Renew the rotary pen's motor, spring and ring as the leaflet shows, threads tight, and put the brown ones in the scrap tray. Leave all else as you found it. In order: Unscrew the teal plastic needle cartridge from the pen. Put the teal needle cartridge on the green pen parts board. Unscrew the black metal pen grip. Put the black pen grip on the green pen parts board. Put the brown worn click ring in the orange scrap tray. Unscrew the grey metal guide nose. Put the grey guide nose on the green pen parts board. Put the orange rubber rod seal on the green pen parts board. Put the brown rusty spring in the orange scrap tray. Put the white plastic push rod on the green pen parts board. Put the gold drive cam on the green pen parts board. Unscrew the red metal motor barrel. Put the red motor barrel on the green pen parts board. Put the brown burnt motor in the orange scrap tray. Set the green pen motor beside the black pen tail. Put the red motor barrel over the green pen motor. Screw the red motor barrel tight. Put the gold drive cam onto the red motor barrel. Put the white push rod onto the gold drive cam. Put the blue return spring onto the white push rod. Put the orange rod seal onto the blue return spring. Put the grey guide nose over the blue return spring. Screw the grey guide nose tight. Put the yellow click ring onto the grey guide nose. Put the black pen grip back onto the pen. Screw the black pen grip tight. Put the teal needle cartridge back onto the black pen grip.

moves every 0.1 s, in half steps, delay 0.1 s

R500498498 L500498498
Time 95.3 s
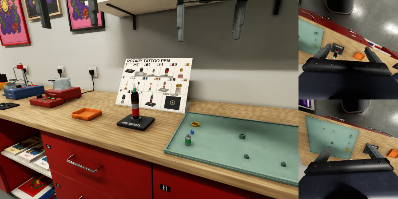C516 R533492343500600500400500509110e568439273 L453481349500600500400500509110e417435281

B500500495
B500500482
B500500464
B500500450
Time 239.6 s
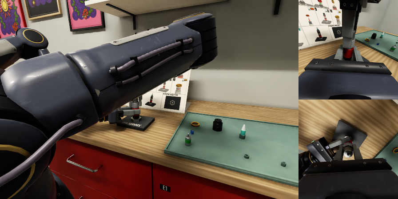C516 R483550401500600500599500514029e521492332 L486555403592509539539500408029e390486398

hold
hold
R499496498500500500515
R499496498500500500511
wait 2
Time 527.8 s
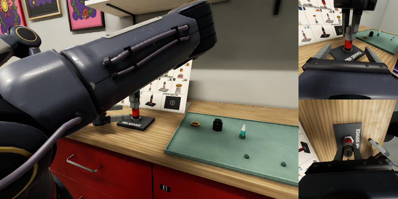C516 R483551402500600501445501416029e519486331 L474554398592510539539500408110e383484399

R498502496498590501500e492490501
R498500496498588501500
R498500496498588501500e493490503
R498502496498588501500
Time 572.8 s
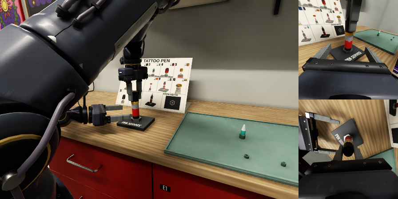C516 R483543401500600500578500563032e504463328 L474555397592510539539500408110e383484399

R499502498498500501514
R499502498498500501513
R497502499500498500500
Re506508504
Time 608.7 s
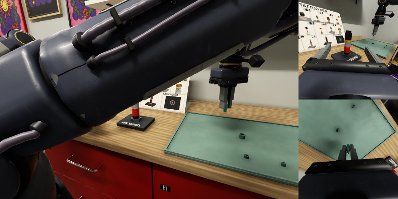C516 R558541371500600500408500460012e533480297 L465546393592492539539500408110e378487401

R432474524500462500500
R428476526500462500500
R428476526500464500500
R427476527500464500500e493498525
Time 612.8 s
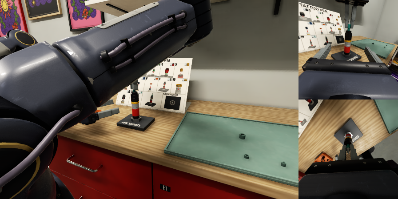C516 R483533401499600500548500412012e517481331 L465546393592492539539500408110e378487401

hold
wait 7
R498500496
hold
R501502497
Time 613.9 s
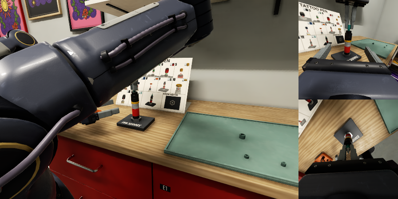C516 R483533401499600500548500412012e517481331 L465546393592492539539500408110e378487401

hold
R499504498
R497504499
R499504498
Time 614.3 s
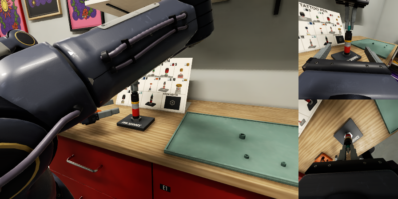C516 R483534401499600500548500412012e517482331 L465546393592492539539500408110e378487401

R499504498e502510504
hold
R499504498
hold
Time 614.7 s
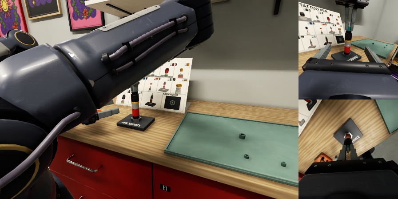C516 R483534401500600500548500412012e518482331 L465546393592492539539500408110e378487401

hold
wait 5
R499504498500514500500
R499504498500530500500
R499504498500538500500
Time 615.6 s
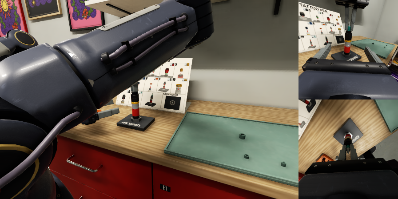C516 R483534401499600500539500408012e517482331 L465546393592492539539500408110e378487401

R499504498500544500500
R499504498499558498500e498496501
R499504498499574498500
R499504498500580500500
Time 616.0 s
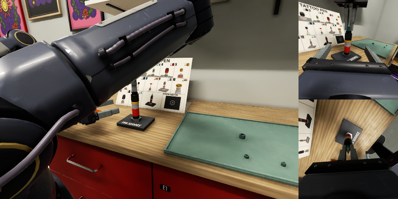C516 R483534401500600500498500400012e516480331 L465546393592492539539500408110e378487401

R501504497500580500500e495492498
R501504497500580500500
R499504498500582500500
R499504498500582500500e494490500
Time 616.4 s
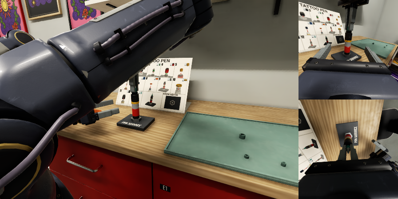C516 R483534401500600500443500418012e515476329 L465546393592492539539500408110e378487401

R499504498500584500500
R499504498498582501500
R499504498498584501500e492488501
R499504498500582500500
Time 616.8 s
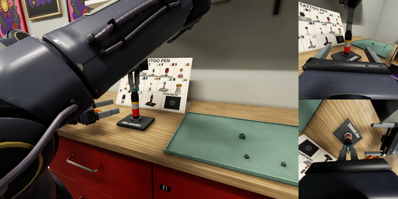C516 R483534402500600500406500466012e513473329 L465546393592492539539500408110e378487401

R498502496500582500500
R498502496500582500500e492492501
R499502498500582500500
R499502498498582501500
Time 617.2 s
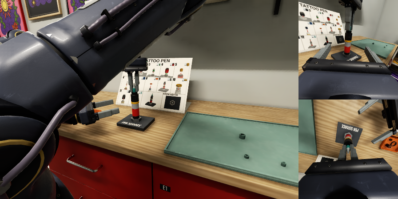C516 R483534402500600500403500525012e512470328 L465546393592492539539500408110e378487401

R497502497498582501500
R497502497500582500500e491488499
R498502496500580500500
R498502496501566502500
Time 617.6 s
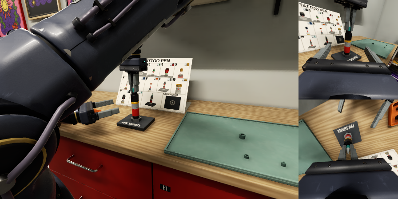C516 R483534401501600500433500575012e509467328 L465546393592492539539500408110e378487401

R498502496501548502500
R497502497498526501500
R497502497498510501500
hold
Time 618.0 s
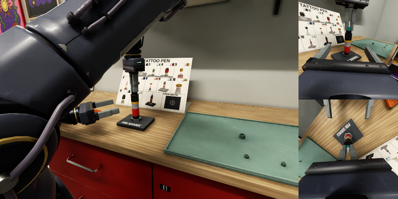C516 R483534401500600500451500587012e508465328 L465546393592492539539500408110e378487401

hold
R497502497501522502500
R497502497501542502500e496500502
R497502497500552500500
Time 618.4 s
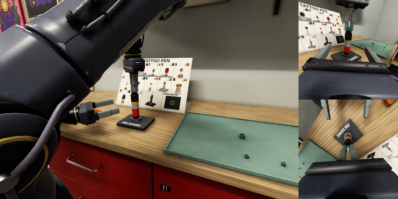C516 R483535401500600500465500594012e507465327 L465546393592492539539500408110e378487401

R499502498498550501500
R499502498500532500500
R499502498500512500500
hold
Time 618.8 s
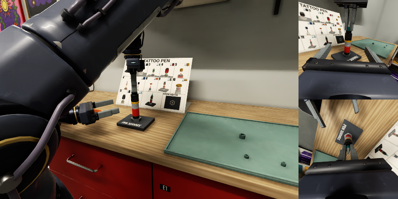C516 R483535401500600500487500599012e506463327 L465546393592492539539500408110e378487401

hold
R498502496500522500500
R498502496500544500500
R499500498500552500500e495496504
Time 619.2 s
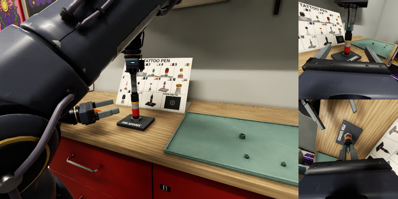C516 R483535401500600500503500600012e505462327 L465546393592492539539500408110e378487401

R499500498500550500500
R499500498500532500500
R499500498500514500500
hold
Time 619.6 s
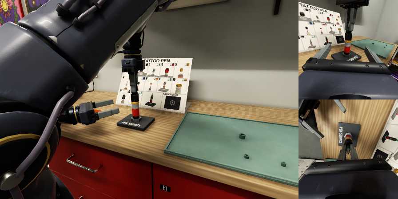C516 R483535401500600500525500597012e505462327 L465546393592492539539500408110e378487401

hold
R499500498500522500500
R499500498500544500500
R499500498500552500500
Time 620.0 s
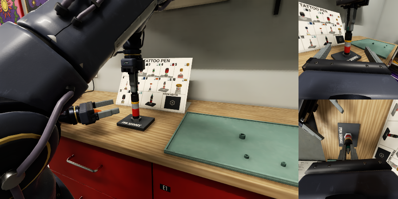C516 R483535401500600500540500592012e504461327 L465546393592492539539500408110e378487401

R499500498500548500500e494498502
R499500498500530500500
R498500496500512500500
hold
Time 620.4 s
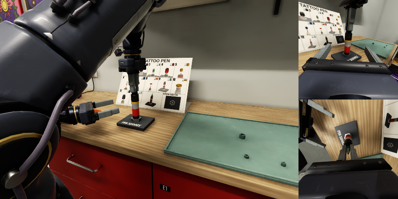C516 R483535401500600500560500580012e503460327 L465546393592492539539500408110e378487401

hold
R499498498
R499496498
R499494498
R498492496
hold
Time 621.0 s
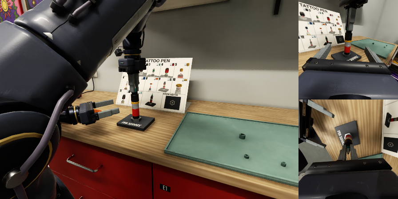C516 R483535401500600500560500580012e503460326 L465546393592492539539500408110e378487401

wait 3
R499492498
hold
hold
R499494498
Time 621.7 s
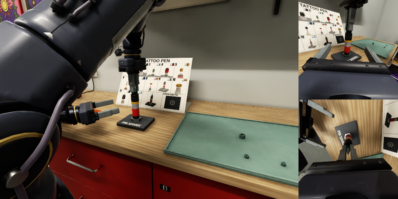C516 R483535401500600500560500580012e503460326 L465546393592492539539500408110e378487401

R499498498499502498532
hold
R498498496500500500500
hold
hold
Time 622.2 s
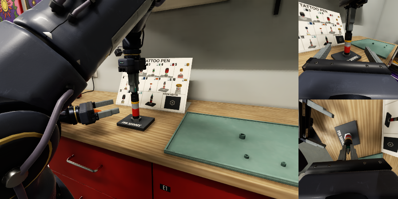C516 R483535401500600500560500580012e503460326 L465546393592492539539500408110e378487401

R499498498
hold
hold
hold
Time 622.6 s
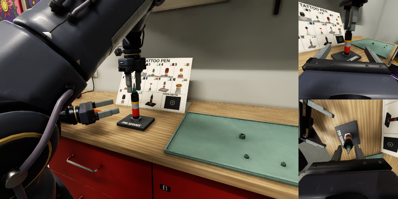C516 R483534401500600500560500580044e503460327 L465546393592492539539500408110e378487401

hold
R499488498
R498476496
R498462496 L494496496
R500454496500498500516 L489494494
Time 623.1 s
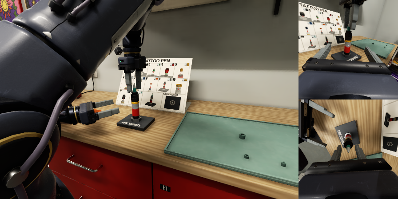C516 R483531401500600500560500580044e502458326 L465546393592492539539500408110e378487401

R509448490500490500500 L482494493
R520444481500480500532 L478494490
R533454464500476500500e518488464 L476494489
R543468452500474500532 L476494489
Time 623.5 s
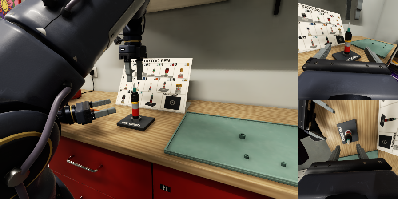C516 R486520398500600500552500585066e503455320 L461545392592492539539500408110e375486401

R548480445500474500500 L476492489
R547484446500474500519 L476492490
R544488449498474501500 L479494491
R538492456497474499504 L485496491
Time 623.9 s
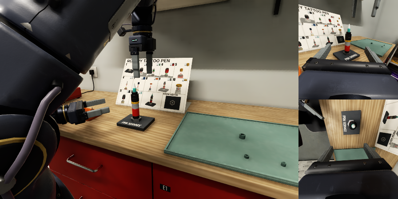C516 R496516387500600501534499594107e506451308 L456544390592492539539500408110e372485400

R530496463499474498500
R524496470500476500500 L497498499
R519496477500476500500e511502480
R514496481500476500500
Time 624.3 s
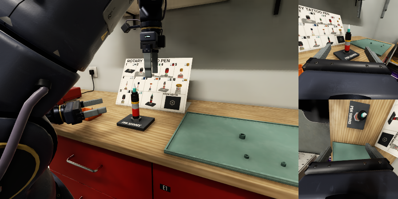C516 R503515380500600500516500599109e508450302 L455543389592492539539500408110e371485400

R506498489500486500500
hold
hold
R497498499500500500500
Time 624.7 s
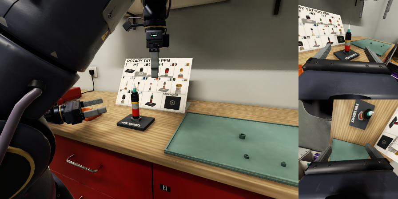C516 R504515379500600500507500600109e509450300 L455543389592492539539500408110e371485400

hold
hold
hold
hold
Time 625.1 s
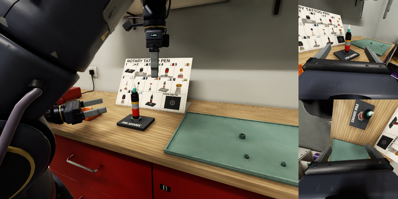C516 R504515379500600500507500600109e509450300 L455543389592492539539500408110e371485400

hold
hold
